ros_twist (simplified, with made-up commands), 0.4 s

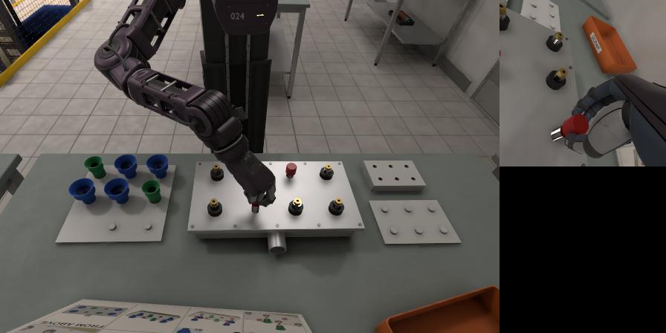R 582 -66 115, -1 0 -100, 70 72 0, 19, tips 13 22 104, 20 54 105, 5 53 105, -8 35 50, -18 34 46. Base. Camera 914 -160 583, -65 15 -74, 19 98 3

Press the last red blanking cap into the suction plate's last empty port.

twist: {linear: {x: 0.002, y: 0.001, z: -0.035}, angular: {x: 0.00, y: 0.00, z: 0.00}}
gripper: {position: 0.003}
thumb: {thumb_x: 0.002, thumb_y: 0.027, thumb_z: -0.008}
index: {index_x: -0.002, index_y: -0.012, index_z: -0.003}
middle: {middle_x: -0.002, middle_y: -0.011, middle_z: -0.004}
ring: {ring_x: 0.000, ring_y: 0.000, ring_z: -0.004}
little: {little_x: -0.001, little_y: -0.001, little_z: -0.004}
cmd_vel: {linear: {x: 0.000, y: 0.000}, angular: {z: 0.000}}
